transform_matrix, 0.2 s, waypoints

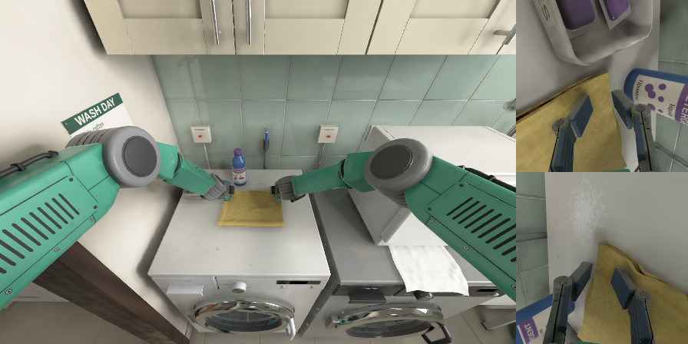R 726 -83 885, 64 12 -76, -76 0 -65, 28. L 728 130 884, 63 -12 -76, 77 -1 64, 28. Base. Head 0 39. Camera 133 0 1490, 77 0 -63, 0 -100 0
right matrix: 0.073 -0.762 0.643 0.726 -0.993 0.004 0.117 -0.083 -0.092 -0.648 -0.756 0.885; gripper: 0.028
left matrix: 0.090 0.768 0.634 0.728 0.992 -0.013 -0.124 0.130 -0.087 0.640 -0.764 0.884; gripper: 0.028
base: 0.000 0.000 0.000
head: 0.000 0.680

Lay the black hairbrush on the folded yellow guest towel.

right matrix: 0.072 -0.762 0.643 0.726 -0.993 0.004 0.116 -0.084 -0.091 -0.647 -0.757 0.885
left matrix: 0.090 0.769 0.633 0.728 0.992 -0.013 -0.125 0.129 -0.088 0.639 -0.764 0.885
base: 0.001 0.000 0.000
head: -0.003 0.677
